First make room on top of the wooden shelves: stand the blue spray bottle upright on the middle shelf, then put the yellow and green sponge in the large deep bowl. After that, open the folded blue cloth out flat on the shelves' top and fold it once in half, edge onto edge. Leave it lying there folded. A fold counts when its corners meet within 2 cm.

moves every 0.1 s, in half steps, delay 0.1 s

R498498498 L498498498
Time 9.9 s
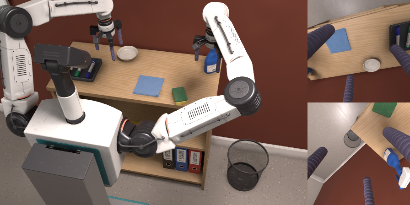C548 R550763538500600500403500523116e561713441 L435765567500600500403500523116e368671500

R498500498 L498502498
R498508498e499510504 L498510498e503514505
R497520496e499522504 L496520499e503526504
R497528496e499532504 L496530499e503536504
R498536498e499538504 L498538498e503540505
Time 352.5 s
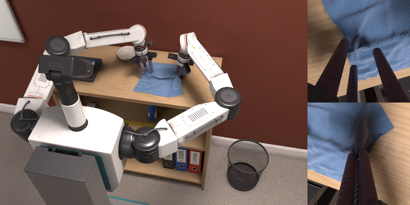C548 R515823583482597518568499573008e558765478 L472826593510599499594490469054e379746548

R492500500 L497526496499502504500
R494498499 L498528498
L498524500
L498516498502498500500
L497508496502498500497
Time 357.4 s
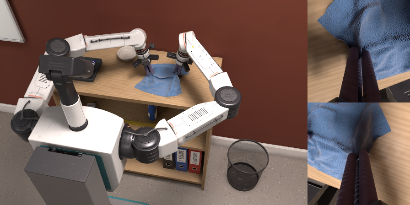C548 R514820584481596519567498574008e558764479 L477829592520598500593481470009e377748549

R496482501502500500500 L499466506509494494500
R496480501504500499500 L499466506509494494500e490490500
R496482501 L499468504507496494500
R498486500 L498476502505498497500
R498490500 L496482503504498497500
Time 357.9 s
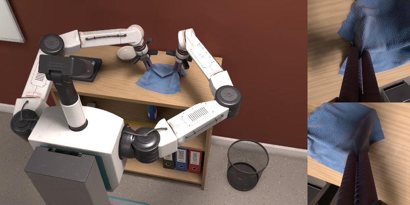C548 R513816585482596521567496574008e558762478 L478820594525596509594478473009e373742548

hold
hold
hold
hold
L499498496502500500500
hold
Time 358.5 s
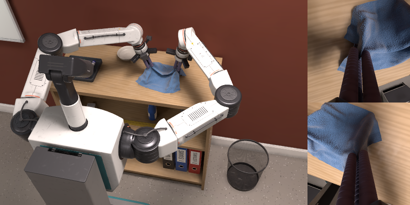C548 R513815585482596521567496574008e558762479 L478818595526596511594478474009e372741548

hold
hold
L498498500
hold
hold
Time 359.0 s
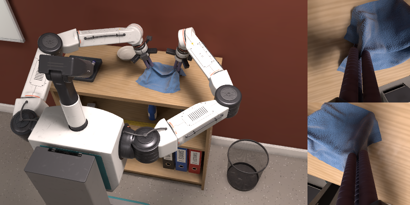C548 R513815585482596521567496574008e558762479 L478818595526596512594478473009e372741548

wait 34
R498492500502500500500 L498494500
R499486504 L499488504502500500500
R500478508504502499500 L500478508504500499500
R501472512506502499500 L501472512506500499500
R504466518507500496500 L500466518506498499500
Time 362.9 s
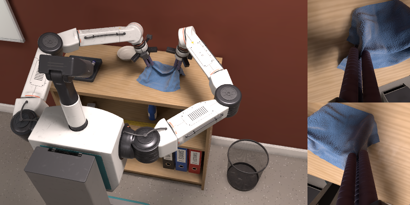C548 R514813586482596523568495573008e558761479 L478816596526596513594478473009e372740547

R504462520507500496500 L500462520506498499500
R503460522508500498500 L501462522508500498500
R503460522508500498500 L503464522507500496500
R505462523509500496500 L503464524507500496500
R505464525509500496500 L504464528510500498500e512506499
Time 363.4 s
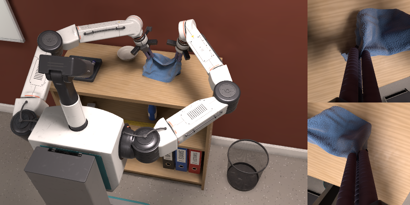C548 R515803592484594530567489573008e556758481 L479806602528594519594478472009e373736546

R506466529510500498500 L504466530510500498500e514506499
R507468531512500498500 L505470532510500498500e516502497
R507468531512500498500 L505470532511500496500
R506468529510500498500 L505470532511500496500
R506472527509500496500 L502472528510500498500
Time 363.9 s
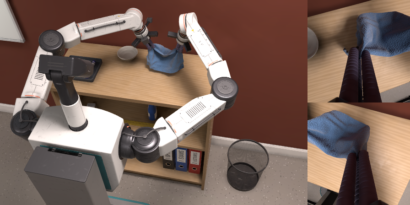C548 R517794601486591538567480572008e554755484 L481798611530592527593479470009e376735545

R503476524507500496500 L501478522508500498500
R501482516506502499500 L501484516506498499500
R500488510 L500488510504500499500
R501492504504500499500 L499492504504500499500
hold
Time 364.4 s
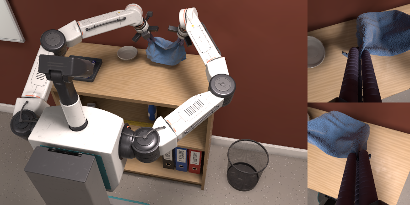C548 R519789607487589543567475570008e552754486 L482793617530589533593480469009e378734545

hold
hold
hold
hold
hold
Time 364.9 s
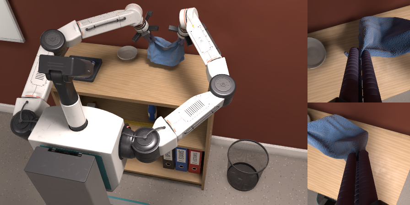C548 R519789607488589545567474570008e553754486 L482793618531589534593480469009e378734545

hold
hold
hold
hold
hold
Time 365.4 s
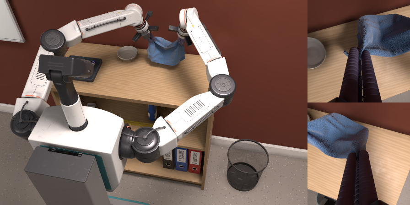C548 R519789607488589545567474570008e553754486 L482793618531589534593480469009e378734545

hold
hold
hold
hold
hold
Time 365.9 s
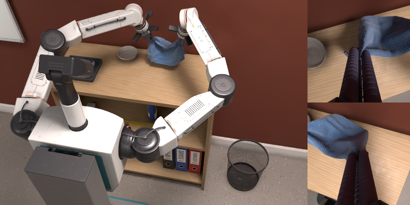C548 R519789607488589545567474570008e553754486 L482793618531589534593480469009e378734545

hold
hold
hold
hold
hold
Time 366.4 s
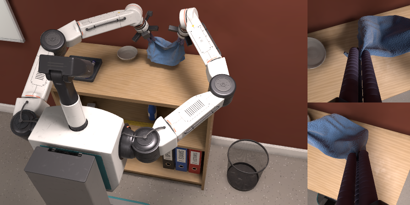C548 R519789607488589545567474570008e553754486 L482793618531589534593480469009e378734545

hold
hold
hold
hold
hold
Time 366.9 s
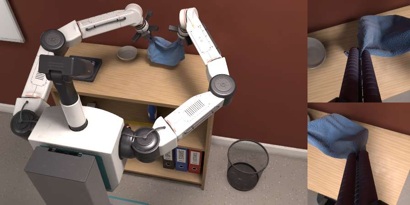C548 R519789607488589545567474570008e553754486 L482793618531589534593480469009e378734545

hold
hold
hold
hold
hold
hold
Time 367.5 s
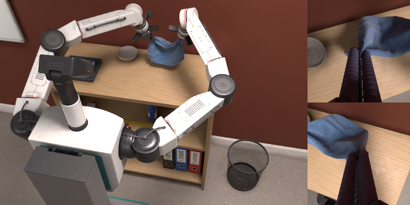C548 R519789607488589545567474570008e553754486 L482793618531589534593480469009e378734545

hold
hold
hold
hold
hold
hold
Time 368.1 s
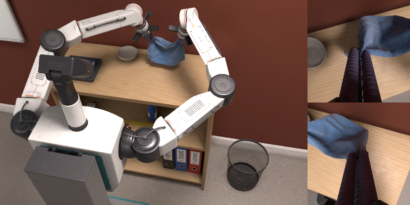C548 R519789607488589545567474570008e553754486 L482793618531589534593480469009e378734545

hold
hold
hold
hold
hold
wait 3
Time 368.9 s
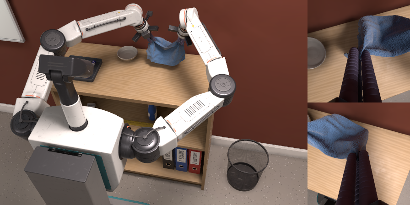C548 R519789607488589545567474570008e553754486 L482793618531589534593480469009e378734545

hold
hold
hold
hold
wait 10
R495502495 L497502495
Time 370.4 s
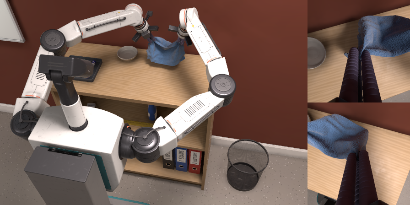C548 R519789607488589545567474570008e553754486 L482793618531589534593480469009e378734545

R494508491e500516502 L496506489
R495514485504498499500 L492512483504500497500
R493520479506498499500 L492518479505500497500
R490522473506500499500 L490522473508502498500
R489528470508500498500 L489524470510502498500e478500505
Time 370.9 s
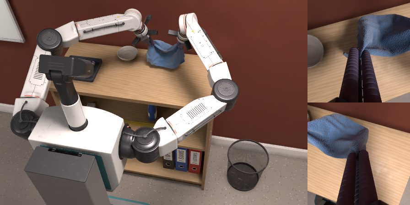C548 R518793604488587547566472569008e555757483 L481797614532587537593480468009e374733545

R489526468510498498500 L489524466510500498500e476500503
R491526465510500498500 L489522466507500496500
R491524465510500498500 L489522466507500496500
R489524466510500498500 L486522464510500498500
R491522467509500496500 L486524464512500498500
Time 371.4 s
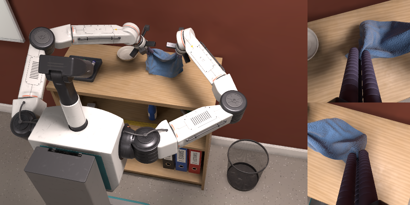C548 R516801595490583555566464566008e562763472 L479804605534583544592480466009e366730545

R491526467509500496500 L489522466512500498500
R491526467510500498500 L489524468510500498500e494498499
R491528467512500498500 L489524468510500498500e496502501
R491526469512498498500 L489526468512500498500e498500500
R491526469512498498500 L489524466514500497500e498500500
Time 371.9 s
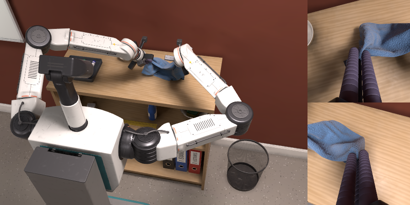C548 R514809586492577563564456562008e566767461 L477811596536577553592482464009e363727543

R491526469512500498500 L489524466512500498500
R491526469512500498500 L487526468512500498500
R491526469510500498500 L489524470511500496500
R491524469509500496500 L489520470509500496500
R491522469509500496500 L488520472508500498500
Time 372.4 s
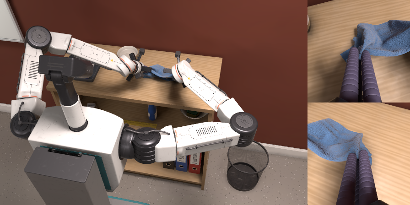C548 R513816578493570571563448557008e569770450 L474818587538569561591484462009e363727544

R491522467508500498500 L490518473508498498500
R491522469508500498500 L490518473508498498500e506522509
R493524469506500499500 L490518473508500498500e504520507
R491522469506500499500 L490518473506500499500e506518507
R491522469508500498500 L490516473506500499500e508516507
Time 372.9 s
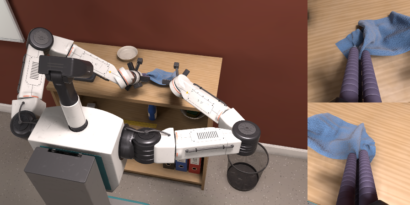C548 R511823569495565576562443553008e570772441 L472824580539564566591485461009e364731545

R494520471506500499500 L491514475506500499500
R493516475504500499500 L492512479506500499500
R494510483504500499500 L493508485504500499500
R496506491 L496506493
R497502495 L497502496502500500500
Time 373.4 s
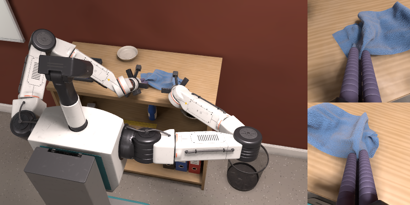C548 R510828563495561579562439550008e571772435 L471827575539561569591486461009e365734546

hold
hold
R498498498500500498504 L497498496500500500504
hold
R498496498502500500510 L498498498500500500510
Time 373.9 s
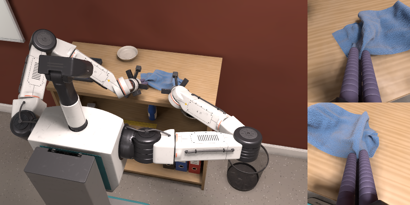C548 R510829563495561579561439550008e571772434 L470828574539560569591486460009e366734546

hold
R500496498500500500500 L496496499500500498491
hold
R498498498 L498498498500500500500
R498498498500500500492
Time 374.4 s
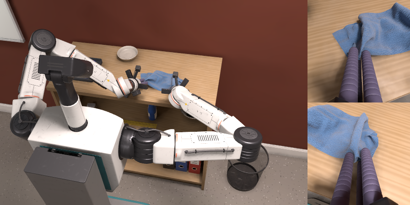C548 R510828563495561579561439550018e571772434 L470828574540560569591486461010e365734546

hold
hold
R498498498500500500508 L498498498500500500508
R498496498 L496498499
R498496498500500500514 L496496499500500500515
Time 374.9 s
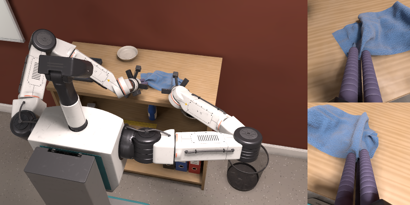C548 R510828563495561579562439550018e571772434 L470828574539560569591486461010e365734546

R498496498
R500496498500500498503 L498498498500500500503
R500496498
hold
R496496493 L495496495
